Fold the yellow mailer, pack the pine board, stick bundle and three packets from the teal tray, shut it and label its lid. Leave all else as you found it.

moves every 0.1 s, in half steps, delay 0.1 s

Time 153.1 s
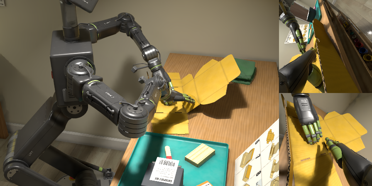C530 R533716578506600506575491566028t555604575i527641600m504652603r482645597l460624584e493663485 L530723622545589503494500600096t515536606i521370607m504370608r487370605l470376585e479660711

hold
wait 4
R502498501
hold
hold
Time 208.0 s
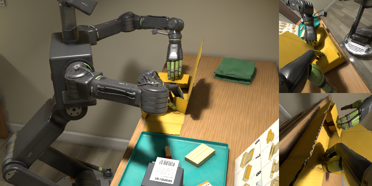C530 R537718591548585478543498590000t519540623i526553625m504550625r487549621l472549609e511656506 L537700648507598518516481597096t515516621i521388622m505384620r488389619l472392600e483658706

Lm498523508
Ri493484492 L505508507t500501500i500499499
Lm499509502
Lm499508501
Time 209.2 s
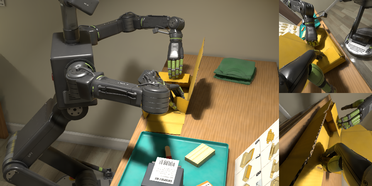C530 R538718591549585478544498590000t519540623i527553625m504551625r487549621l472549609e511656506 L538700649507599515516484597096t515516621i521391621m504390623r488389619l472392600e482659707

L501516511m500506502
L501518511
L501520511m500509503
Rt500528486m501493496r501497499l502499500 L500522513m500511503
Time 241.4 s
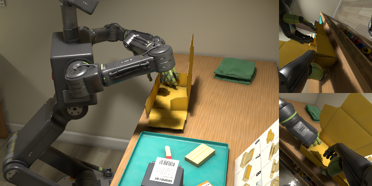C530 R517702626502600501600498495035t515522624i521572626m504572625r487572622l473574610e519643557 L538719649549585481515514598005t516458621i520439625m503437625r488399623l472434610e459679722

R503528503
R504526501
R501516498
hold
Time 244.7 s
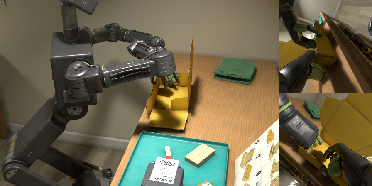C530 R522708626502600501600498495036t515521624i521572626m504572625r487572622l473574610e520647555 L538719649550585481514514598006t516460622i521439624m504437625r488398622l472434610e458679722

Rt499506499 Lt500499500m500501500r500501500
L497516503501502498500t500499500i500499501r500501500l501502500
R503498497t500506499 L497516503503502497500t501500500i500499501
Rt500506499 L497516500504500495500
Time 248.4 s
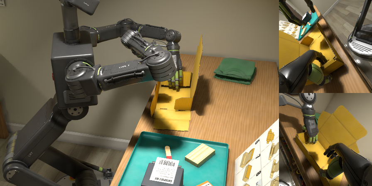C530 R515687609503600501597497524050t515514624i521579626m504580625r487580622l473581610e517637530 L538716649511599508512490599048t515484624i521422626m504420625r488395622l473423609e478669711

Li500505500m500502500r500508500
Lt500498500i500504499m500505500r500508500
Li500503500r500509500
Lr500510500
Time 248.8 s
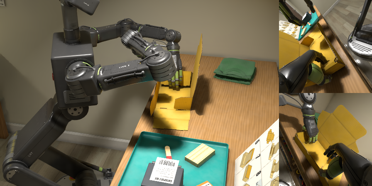C530 R515687609502600501597497524050t515514624i521579626m504580625r487580622l473581610e517637530 L538716649511599508512490599042t515482624i521426625m504424625r488405621l473423609e478669711

Rt505502501i500504500 Lt500498500m500499500r500510500l500504500
Rt529516499i501516499m500511502r500504500l499501499 Lt500496500m500499500r500518500
Rt549539487i503542489m500532501r499517500l497509498 Lr500517500
Rt549559469i504551479m500560486r498540494l492522492 Lt500495500i500503500m500501500r500514500l500502500
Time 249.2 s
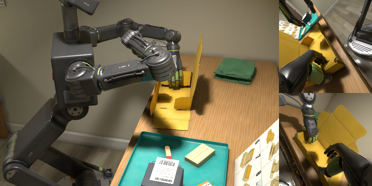C530 R515687609502600501597497524052t555538620i523608621m504602628r486591622l471587608e517637530 L538716649511599508512490599040t515480624i521426625m504424625r488426622l473426609e478669711

Rt521568456i504542477m500559476r496553482l490530486 Lm500502500r500507500l499502500
Rt492556461i503521485r497540481l491529480 Lt500496499i500504499
Rt484532477i502509492m500515487l495520484 Lt500496499i500504499m500502500r500503500l500503500
Rt491509495i499500500m500503497l498510490 Lt500496499i500504499m500502500
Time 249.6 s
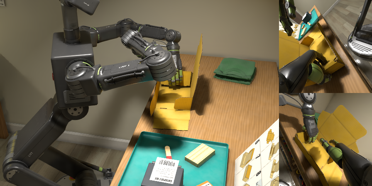C530 R515687609502600501597497524029t560602575i527639601m504651604r483639604l461621588e517637530 L538716649511599508512490599036t515478624i521428625m504426625r488431622l472429609e478669711

Rt497493506i493479517m499479515r500492506l499502498 Li500503500
Rt494479513i490446527m499431520r502455518l502479514 Lt500496500
Rt482465511i493420521m501400488r505414498l510438513 Lm500501500r500501500
Rt470457501i498431507m503419458r506415461l516422484 Li500503500l500501500
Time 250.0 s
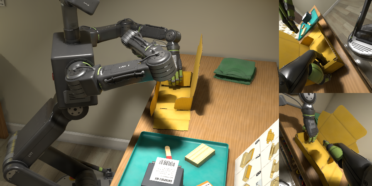C530 R515687609502600501597497524000t547577588i516575629m505563613r486570615l467579604e517637530 L538716649511599508512490599033t515477624i521430625m504428625r488432622l473430609e478669711

Rt472463494m502461456r505449450l513443461 Lt500496499m500502500r500502500l500502500
Rt480476493l509477464 Lt500495499i500504499
Rt491490497i500495499m500498493l504497484 Lr500502500l500502500
Ri500498499m500500495r500500494l501499494 Lm500501500r500502500
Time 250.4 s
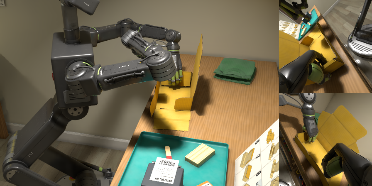C530 R515687609503600501597497524000t524546582i517550625m506543579r490540571l477538564e517637530 L538716649511599508512490599029t515475624i521432625m504429625r488434622l473432609e478669711

Rt498499499i500498499l500501496 Lt500497500i500502500
Rt499499499 Lt500499500i500501500
R497498500t499499499 Lt500497500i500502500
R496498507500500497500t499500499e499492510 L498498499502500501500t501492499i500504500m500501500
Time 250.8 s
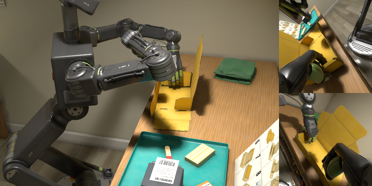C530 R515687609503600501597497524000t522543581i518546624m506544575r490540567l477539560e517637530 L538716649511599508512490599029t515475624i521432625m504430625r488434622l473433609e478669711

R497498513502502494500e500490518 L499498502500500503500t501492498i500504499
R496498517504502493500i499502501 L499498502500500503500t500491498i500505499m500503500r500502500l500502500
R494498519504502493500 L498498499502500501500i500506499m500503500r500503500l500503500
R496498520504502493500 L500498497503500503500t500496499
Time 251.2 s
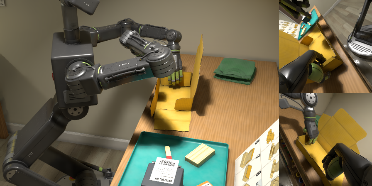C530 R514687613507600503597492523000t521544581i517547624m506544575r490540567l477539560e517635535 L538716649509599509512490599020t516469623i521435625m504433625r488436622l473434609e479668710

R497498521502504491500 L500496500t500496500i500505499m500502500
R496500523504504490500 L500496500502498504500i500505499r500502500l500501500
R496500526505504488500 L499496502502498504500t500495499m500502500r500502500l499502500
R497500531505504488500 L500496500503500503500t500494499i500505499m500502500r500503499
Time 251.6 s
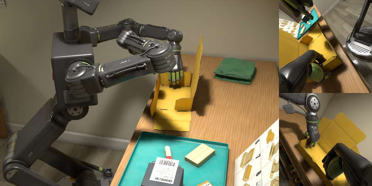C530 R514687620516599506597483519000t521544581i517548625m506544575r490540567l477539560e517634543 L538716650506599511511489599016t516467623i521438625m504435625r488438622l473437609e480668709

R495500533505504488500 L498496499503500503500i500505499m500502500r500503499l500502500
R495502533506504487500 L498494499503500505500m500502500r500503499l500502500
R497502534506506484500e492490552 L500494500503498505500t500495499i500505499m500502500r500502499l500502500
R496502536506506484500e486480556 L500496500502498504500t500495499l500502500
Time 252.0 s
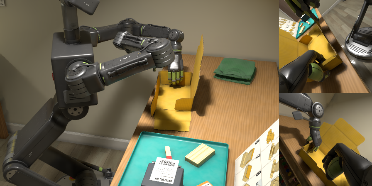C530 R514688627525596508595474515000t521544581i517548625m506544575r490540567l477539560e517633554 L538716650503599513511487599012t515465623i521440625m504437625r487440621l472439609e481667708

R494502537505506485500e486486554 L499496502503500505500i499505499m500502500
R498504536505504485500e491502550 L499494502503500505500t500495499l500502500
R501506533505504485500e495518546 L500494500503498505500i499505499
R504506532503504487500e496524544 Lt501495499i500505499m500502500l500502500
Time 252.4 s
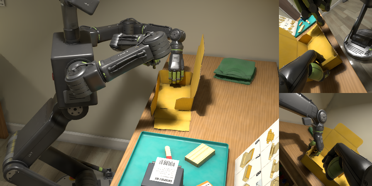C530 R515689636537592510592462510000t521544581i517548625m506544575r490540567l477539560e514633566 L538715651498599515511485598009t515464623i520441625m504439625r487440621l472441609e483666706

R505508534503504487500e497532540 L500498500505500504500i500506499
R508508531505504488500e501538533 L499496502503500505500t501494498
R509510526504502490500e503542527 L497498500502498504500t500494498i500506498m500502499r500500501l500501500
R513506525504502490500e502540523 L498496499503498503500i500506498m500502499l500502500
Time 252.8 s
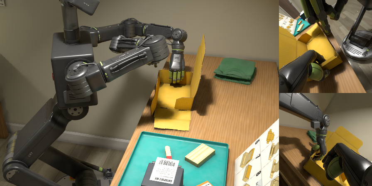C530 R517691643544589511589455507000t521544581i517548625m506544575r490540567l477539560e514641574 L538715651495599516511484598007t515463623i521442625m504440625r487440621l473442609e484666705

R512508523504502490500e500540521 L498498499503500503500
R509506521502502491500e499532520 L500496500502500504500r500501500
R507504519502502491500e496522517 L500496500502500504500r500502499
R508504515501502493500e495522515
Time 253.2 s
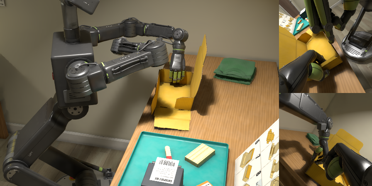C530 R520693648550586512586449505000t521544581i517548625m506544575r490540567l477539560e514648578 L539715652492598518511483598007t515463623i521442625m504441624r487441622l473444609e485665704

R506504511501502493500e498524511 L498498499502498501500
R506504511502502494500e499520510 L500494500502498501500
R508504509502502494500e499518507
L500498497502500501500
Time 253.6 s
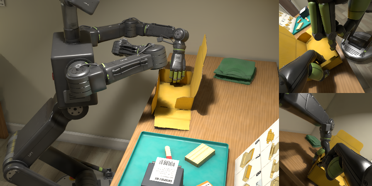C530 R522694651554583511583445503000t521544581i517548625m506544575r490540567l477539560e513652580 L539715652491598519511482598007t515464623i521443625m504441624r487441621l473444609e485665704

R498500499
Lt501493498
hold
hold
hold
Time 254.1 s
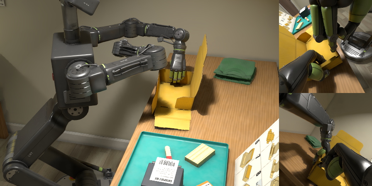C530 R522694651555583512583445503000t521544581i517548625m506544575r490540567l477539560e513653581 L539715652491598519511482598007t515463623i521443625m504441624r487441621l473444609e485665703

R497498497 L498498496
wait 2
R498500499
R500502500e503516497 L497498497500500497500
R502504501e501524498 L496500499e493498505
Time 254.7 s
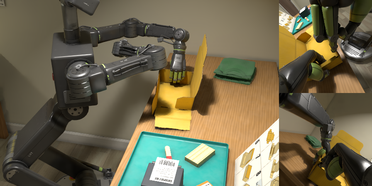C530 R522695651555583512583445503000t521544581i517548625m506544575r490540567l477539560e513654581 L539715652491598519511482598007t515463623i521443625m504441624r487441621l473444609e485666704

R503506500e503522497 L497500500500500497500
R506506500e503520497 L498502499500500494500e495498506
R504510498e504526495 L494506498500500494500
R506506500e503520497 L497498497498500493500
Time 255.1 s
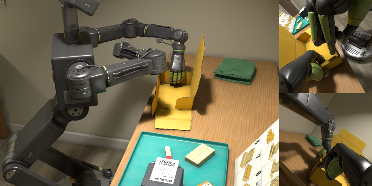C530 R523696652555583512583445503000t521544581i517548625m506544575r490540567l477539560e514659580 L538715652495598519510482598007t516463623i521442625m504441624r487441621l473444609e484665705

R504514501e501524496 L496506499500500494500
R504508501e501522496 L496500499
R503504500e501520496 L498500499500500497500
R501506498e501518496 L498502499500500497500
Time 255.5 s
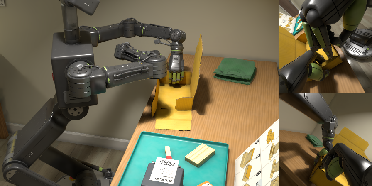C530 R525699652555583512583445503000t521544581i517548625m506544575r490540567l477539560e514664580 L538717652498598518510482598007t516463623i521443625m504441624r487442621l473444609e482665706

R501506498e501518496 L496502499500500497500
Re500510500
hold
hold
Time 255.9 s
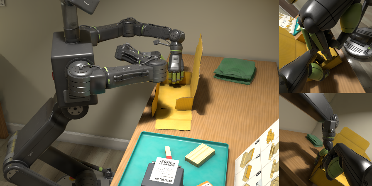C530 R525700653555583512583445503000t521544581i517548625m506544575r490540567l477539560e514667579 L538717652500598518510483598006t515463623i521443625m504441624r487442621l473444609e482667707

hold
hold
R498502496e500516497
R498504496e500524494 L497502497
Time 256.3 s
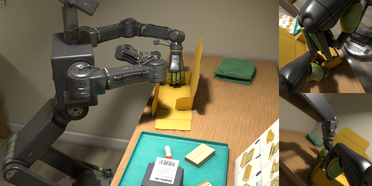C530 R525700652555583512583445503000t521544581i517548625m506544575r490540567l477539560e514668579 L538717652499598518510483598006t515463623i521443625m504441624r487442621l473444609e482667707

R498504496e500522494
R500504497e498520496
R497506497e498522496
R497506497e498520499 L498504499
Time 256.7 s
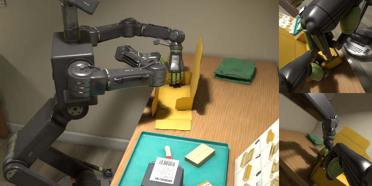C530 R525701652554583512583445503000t521544581i517548625m506544575r490540567l477539560e514672578 L538717652499598518510482598006t515463623i521443625m504441624r487442621l473444609e482666707

R498510499e498522499
R498510499e497522497
R501512498e495520496 L498504499
R501514498e495520496
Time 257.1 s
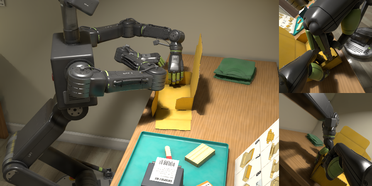C530 R525702652555583512583444502000t521544581i517550625m506544575r490540567l477539560e513676578 L538717652500598518510482598006t515464623i521443625m504441624r487442621l473444609e482667707

R501516498i501497499e497522497
hold
hold
hold
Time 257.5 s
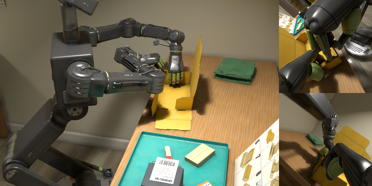C530 R524702652555582512583444502000t521544581i517551626m506544575r490540567l477539560e513678578 L538717652500598518509482598007t515464623i521443625m504441624r487442621l473444609e482667707

Lt502491497i500506498
Ri500495499 Lt503482494i499510496m500503499r500501500
Lt504476490i499514494m500505498r500502499
Ri500494498
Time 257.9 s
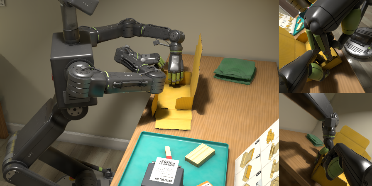C530 R525702652555582512583444502000t521544581i517551625m506544575r490540567l477539560e513678578 L538717652500598518509482598005t515463623i521443625m504442624r487442621l473444609e482667707

Ri501494498
Ri501494498
Ri501493498
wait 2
L498500496t502488496i500507497m500502499r500501500
L497498495t499500500i500501500m500501500r500501500
Lt500502500i500498500m500498500r500498500l500498500
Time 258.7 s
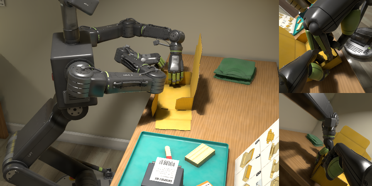C530 R525702652555582512583444502000t521544581i517548625m506544575r490540567l477539560e513678578 L538717652499598518510482598006t515464624i521443624m504442624r487442621l473444609e482667707

L498498496t500503500i500495500m500495500r500496500l500495500
Lt501506500i500492500m500492500r500492500l498488500
Lt501507500i500492501m500494501r500493501l499490500
Li500495501l500493500
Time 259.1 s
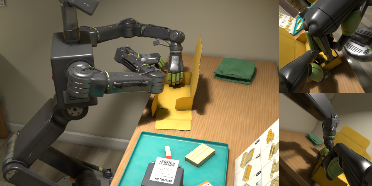C530 R525702652555582512583444502000t521544581i517548625m506544575r490540567l477539560e513678578 L537717652499598518510482598021t515471624i520435625m504435624r487435621l472433609e482667707

hold
Lr500499500
Lt500500501l500499500
Lm500499501
Lm500499500
R500512497
R500508497i501495498e501494498
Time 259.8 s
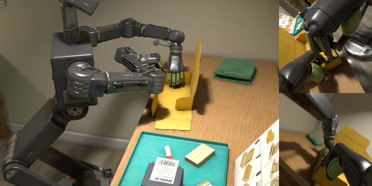C530 R525702652555582512583444502000t521544581i517548625m506544575r490540567l477539560e513678578 L538717652499598518510482598024t515473625i521434625m504434625r487433621l472431609e482667707

R498504499e504480501
R497498497e505470504
R494492498e505468504
R494486498e503470503
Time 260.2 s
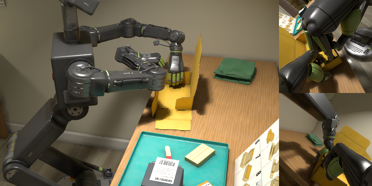C530 R525701652555583512583445502000t521544580i518545624m506544575r490540567l477539560e514672578 L538717652499598518510482598024t515473625i521434625m504434625r487433621l472431609e482667707

R497484497i499500500e502478504
R497484497i499503501e502482501 Li501500500
Ri499504502e500490503
R498494499i500501501 L500496497
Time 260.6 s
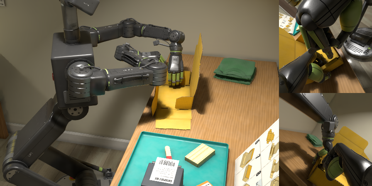C530 R525699652555583512583445503000t521544580i518546624m506544575r490540567l477539560e514668579 L538717652499598518510482598025t515473625i521433626m504433625r487433621l472431609e482667707

Ri500502501
Lm501501501
hold
R498498499 Lt499499499
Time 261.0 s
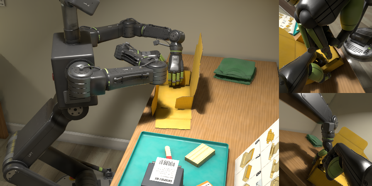C530 R525699652555583512583445503000t521544580i518548625m506544575r490540567l477539560e514668579 L538717651499598518510482598026t515474625i522433626m504433626r487433621l472431609e482667707

R499500502
R499500504 Lm500501499
R499500507 Lt500498499
R499502507
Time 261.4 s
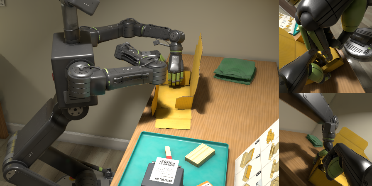C530 R525699654555583512583445503000t521544580i518548625m506544575r490540567l477539560e514668580 L538717651499598518510482598025t515474624i522433626m504433625r487433621l472431609e482667707

R500504503e497514500
R498506499e497522500 Lt500498500
R497510497e497522500 Lt500498500m499501500
R496510499e496524499 Lt500497500i499502500r500506500l500506500
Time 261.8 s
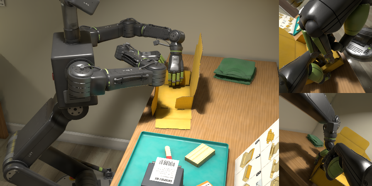C530 R525701654555583512583445503000t521544580i517548625m506544575r490540567l477539560e513672580 L538717651499598518510482598025t515473624i521433626m504433625r487433621l472431609e482667707

R497508500e496520499 Lt501493499i499505499m500502500
R498512499e497522497 Lt501494499i500504499
R500514497e498524496 Li500503499m500502499r501501500l500503500
R503516497e498520496 Lt500497500i500501500r500501500
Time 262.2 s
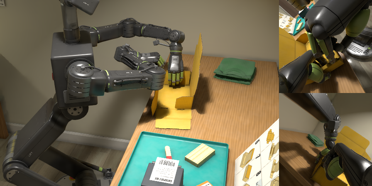C530 R524702654555582512583444502000t521544580i517550625m506544575r490540567l477539560e512676580 L538717652499598518510482598021t515472624i521437625m504436625r488438622l472438609e482667707

R503518497i500497499 Lt501498500
R503518497i500496499 Li500499500
Lt501498499
Ri501494498
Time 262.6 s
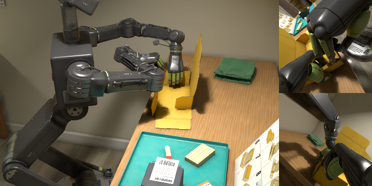C530 R524702655556582513583444502000t521544580i517551625m506544575r490540567l477539560e512677580 L538717651499598518510482598022t515473625i521436625m504436625r487438622l472438609e482667707

Lt501499500m500499501
hold
hold
R503518497
R504520498i501495498
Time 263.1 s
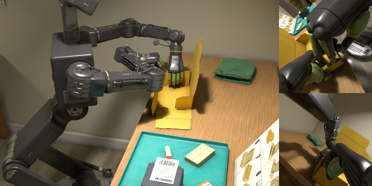C530 R524702655556582513583444502000t521544580i517549625m506544575r490540567l477539560e512677580 L538717651499598518510482598024t515474625i521436625m504435625r487438622l472438609e482667707

R501522498
R501524498i501494498e495524496
R503526500e494530495
R504528498e495528493
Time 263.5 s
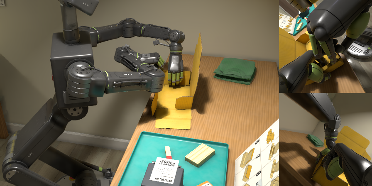C530 R524702655556582513582443502000t521544580i517549625m506544575r490540567l477539560e511680580 L537717651499598518510482598024t515474625i521436625m504435625r487438622l472438609e482667707

R505530497i501494498
R505532497
R507532498
hold
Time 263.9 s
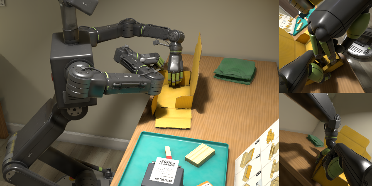C530 R524703655556582513582443502000t521544580i517551625m506544575r490540567l477539560e511681580 L537717651500598518510482598024t515474625i521436625m504435625r487438622l472438609e482667707

Ri501492497
hold
Lt501496499
Ri501492497 L503500500t501491498i500503500m500502499r501502499
